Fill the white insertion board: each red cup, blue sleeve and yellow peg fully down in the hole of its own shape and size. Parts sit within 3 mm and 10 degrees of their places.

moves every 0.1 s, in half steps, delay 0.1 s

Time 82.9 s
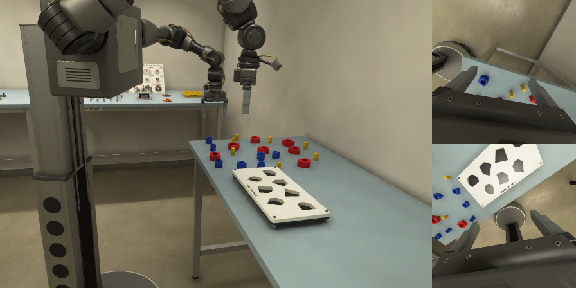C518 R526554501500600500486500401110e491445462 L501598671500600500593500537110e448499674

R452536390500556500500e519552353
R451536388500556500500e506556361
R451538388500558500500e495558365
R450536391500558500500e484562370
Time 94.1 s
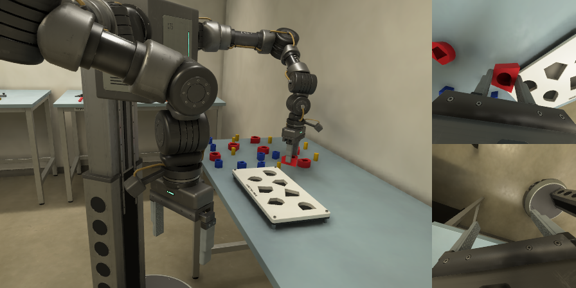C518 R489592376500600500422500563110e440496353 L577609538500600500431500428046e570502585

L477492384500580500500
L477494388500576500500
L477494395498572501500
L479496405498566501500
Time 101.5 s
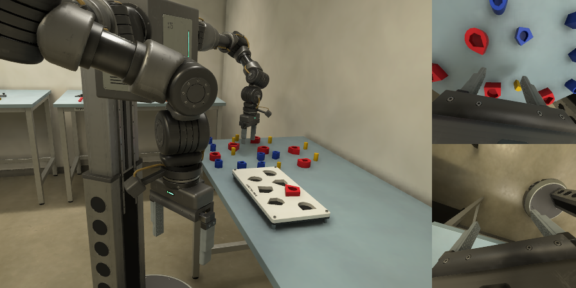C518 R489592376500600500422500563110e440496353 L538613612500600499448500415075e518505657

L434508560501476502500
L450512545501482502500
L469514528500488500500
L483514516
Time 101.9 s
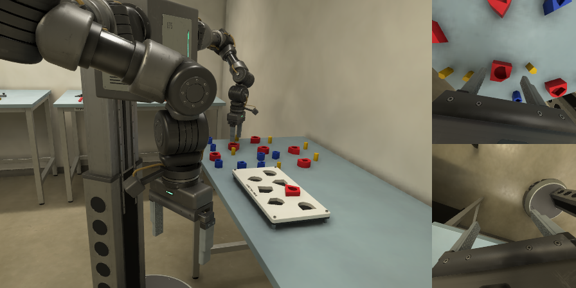C518 R489592376500600500422500563110e440496353 L527615622500600499460500408075e505503663

L494510507500498500500
hold
L500502500
hold
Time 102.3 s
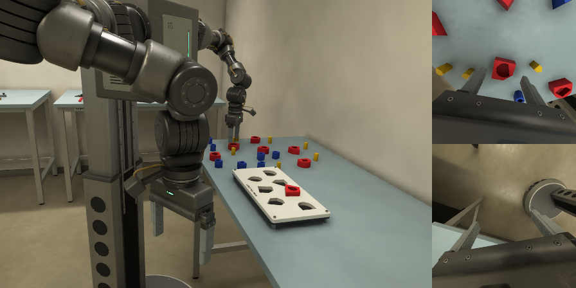C518 R489592376500600500422500563110e440496353 L526616623500600499461499408075e505503663

hold
L502500499500500500488
L504506498
L504516500
L503530501
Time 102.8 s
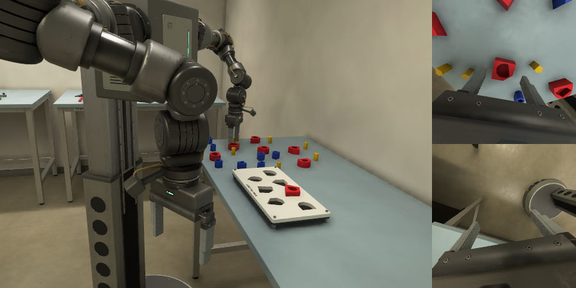C518 R489592376500600500422500563110e440496353 L527617623500600499461500408062e506504662

L501536502
L500530500
L500520500
hold
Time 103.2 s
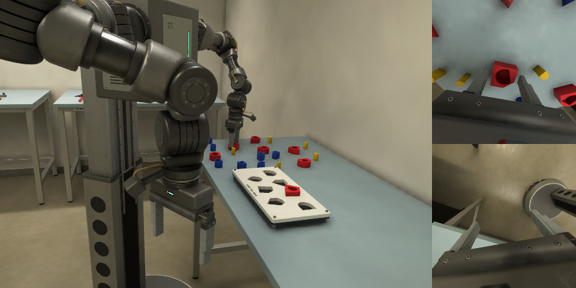C518 R489592376500600500422500563110e440496353 L527624623500600499461499408063e511506660

hold
hold
L500500500500500500482
hold
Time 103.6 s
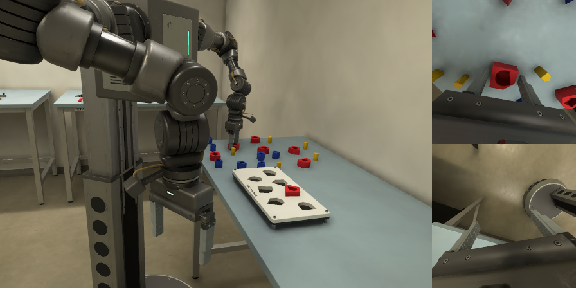C518 R489592376500600500422500563110e440496353 L527624623500600499461500408063e511506660

hold
hold
hold
hold
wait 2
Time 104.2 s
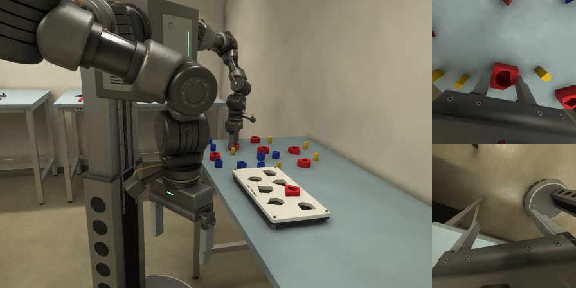C518 R489592376500600500422500563110e440496353 L527624623500600499461499408048e511506660

L502484499
L507466495500496500500
L521452478500486500500
L540450457500476500500
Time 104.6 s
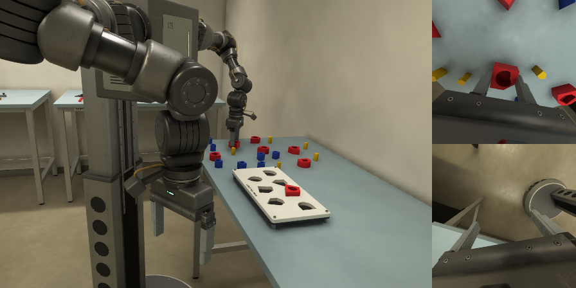C518 R489592377500600500422500563110e440496353 L528620622500600499463499407048e509505661

L563462434502466499500
L581480418501456502500
L585490408501452502500
L580492401500450500500
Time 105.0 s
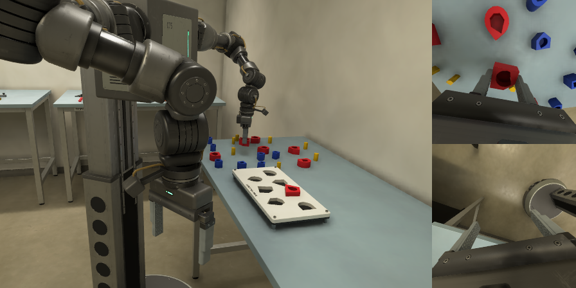C518 R489592376500600500422500563110e440496353 L544613606500600500493500400048e526507653

L564492395500448500500
L551492390500446500500
L535492383502446499500
L522492378500448500500
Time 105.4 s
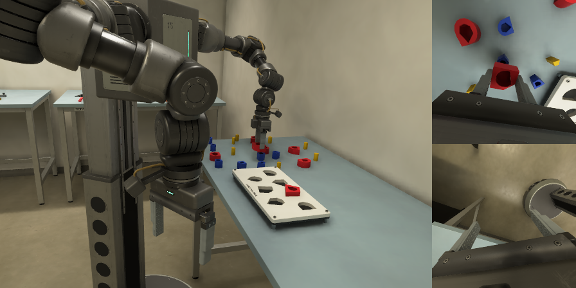C518 R489592377500600500422500563110e440496353 L555612586500600500526500404048e542510640

L508494375500450500500
L498494377500450500500
L491492376500450500500e561514381
L489492376500452500500e552510376
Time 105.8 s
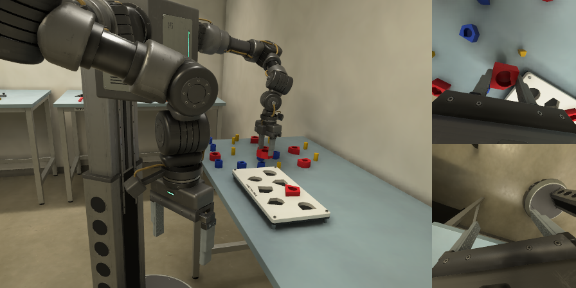C518 R489592376500600500422500563110e440496353 L556610557500600500563500422048e561515611

L487492377500452500500e544502373
L487494375500450500500e537492365
L486494378500450500500e527490367
L485492376500450500500e517484365
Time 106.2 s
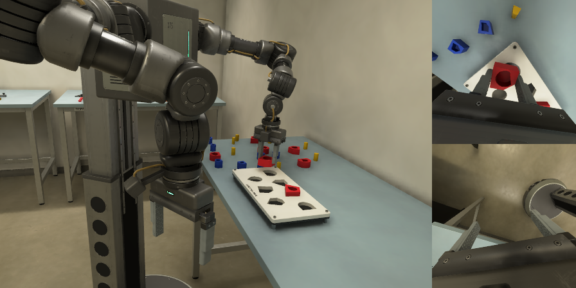C518 R489592376500600500422500563110e440496353 L554609534500600501583500445048e567515591

L484492379499452498500e506486370
L483492381499452498500e495498380
L482496390498456501500e487504393
L485496402498460501500e485490402
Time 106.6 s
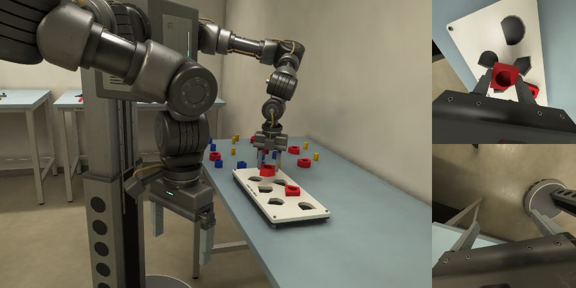C518 R489592376500600500422500563110e440496353 L550608507500600501598500480048e568513558

L490502420500466500500e483486414
L491506437499474498500
L494512459499484498500
L498512479498492501500
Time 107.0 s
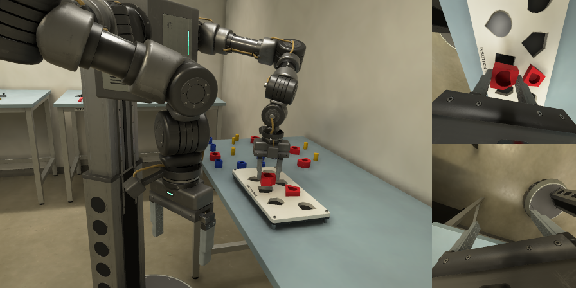C518 R489592376500600500422500563110e440496353 L548609493500600501600500499048e565513544

L500508494
L500504500
hold
hold
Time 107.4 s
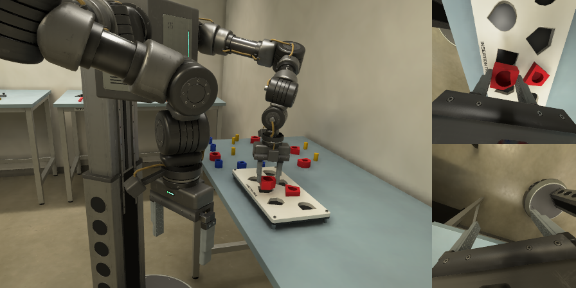C518 R489592376500600500422500563110e440496353 L548610492500600500600500501048e565514543

hold
L501500502
L500502504500498500500
L501504508
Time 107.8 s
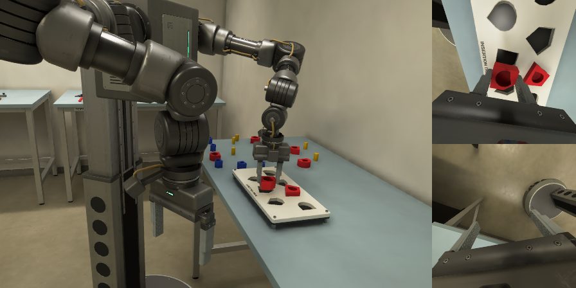C518 R489592376500600500422500563110e440496353 L548610492500600500600500501048e565514543

L499506509
L499506509
L499506509
L500506511
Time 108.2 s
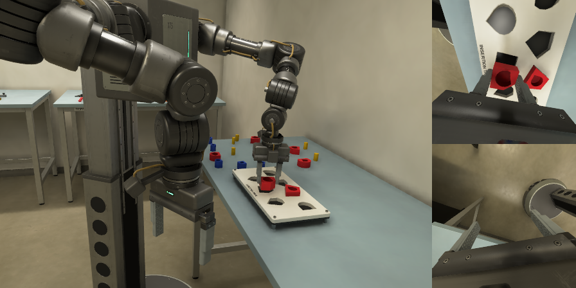C518 R489592376500600500422500563110e440496353 L548612494500600500600500502048e565515545

L498508512
L500506511
L499506509
L499506509
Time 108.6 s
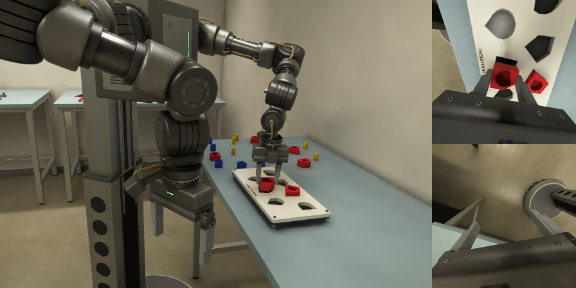C518 R489592376500600500422500563110e440496353 L548613496500600500600500502048e565516547

L499506509
L501506508
L500508506
L500510504
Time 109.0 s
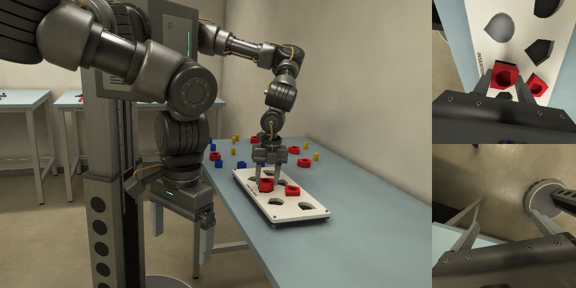C518 R489592376500600500422500563110e440496353 L548615497500600500600500502048e566517548

L499512503
L501512502
L500512500
L500510500
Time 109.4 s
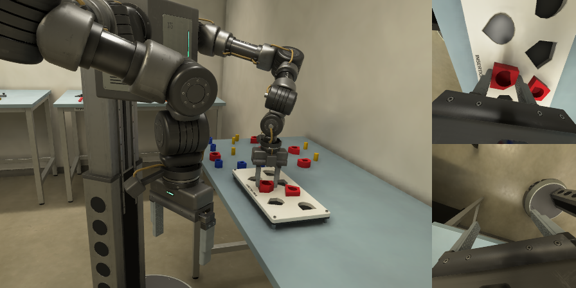C518 R489592376500600500422500563110e440496353 L548617498500600500600500502048e565519548

L500508500
L500506500
hold
hold
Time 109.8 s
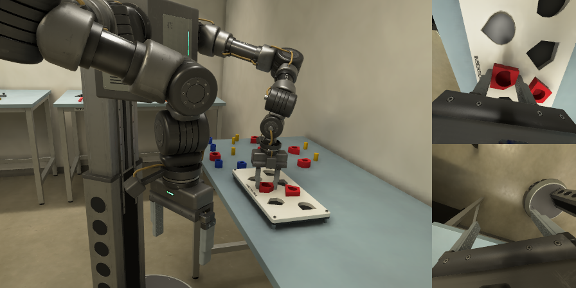C518 R489592376500600500422500563110e440496353 L548618498500600500600500502048e565520548

L500500500
hold
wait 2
L500500500500500500510
hold
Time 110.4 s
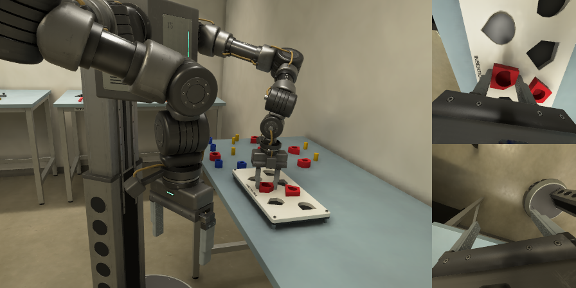C518 R489592376500600500422500563110e440496353 L548618498500600500600500502048e565520548

hold
hold
L500494500
L501482502
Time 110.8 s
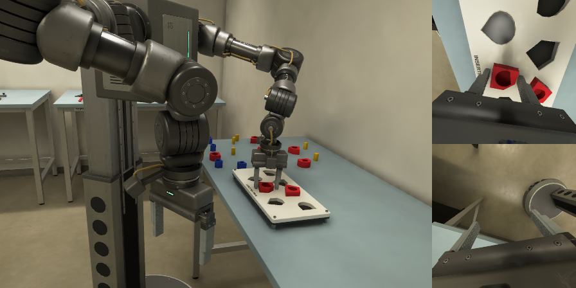C518 R489592376500600500422500563110e440496353 L548618498500600500600500502058e565520548

L502472506500498500500
L508466518500494500500
L517468541502488499515
L529478570502478499500
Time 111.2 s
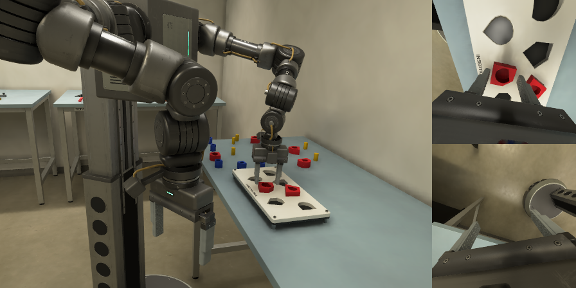C518 R489592376500600500422500563110e440496353 L549613500500600500600500505058e567515553

L542490595500470500500
L548498610500466500500e513488614
L549502612500466500500e505488611
L549502612500466500500e498490614
